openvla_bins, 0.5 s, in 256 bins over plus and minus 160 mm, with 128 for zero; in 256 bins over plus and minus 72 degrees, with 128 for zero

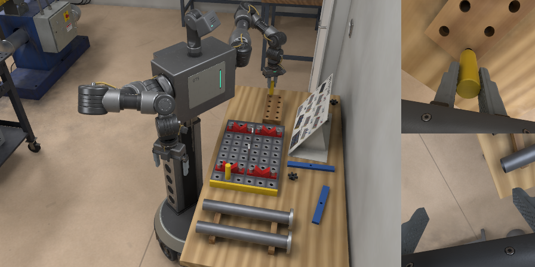R -111 131 1519, 3 77 64, 91 24 -33, 110. L 415 -281 2315, 4 77 64, -96 21 -20, 24. Base. Camera 2238, -3 -77 -64

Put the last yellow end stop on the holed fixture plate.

128 128 128 128 128 128 255 128 122 123 128 128 128 0 128 128 128
